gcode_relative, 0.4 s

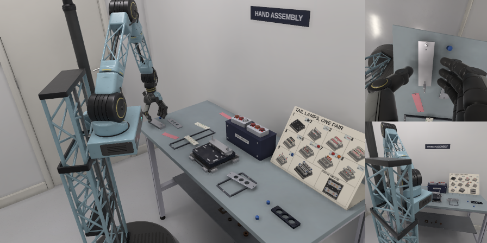R 205 551 61, 0 0 -100, 82 57 1, 63, tips 0 -44 176, 30 42 178, 0 42 178, -30 42 178. Base. Camera 405 -1268 936, -1 89 -46, 99 -4 -10

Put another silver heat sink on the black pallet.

G91 G1 X0.3 Y-3.6 Z-25.4 A0.4 B0.0 C0.5 S62.9
